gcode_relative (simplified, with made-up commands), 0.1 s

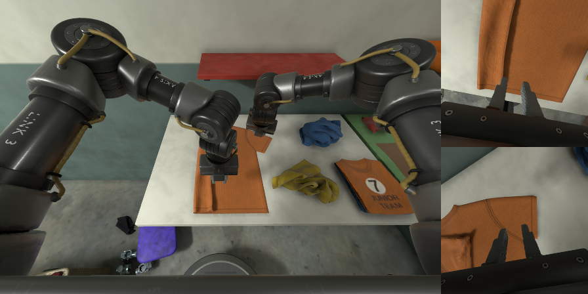R 645 -175 902, 45 -16 -88, -33 -94 0, 26. L 402 5 911, 5 0 -100, 0 -100 0, 26. Base. Head 0 49. Camera 129 1 1393, 66 0 -75, 0 -100 0

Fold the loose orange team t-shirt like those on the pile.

T1 G91 G1 X0.0 Y0.0 Z0.0 A-0.1 B0.0 C-0.2 S26.0
T2 G91 G1 X0.0 Y-0.3 Z-0.3
M100 (base) 0.0 0.0 -2.0
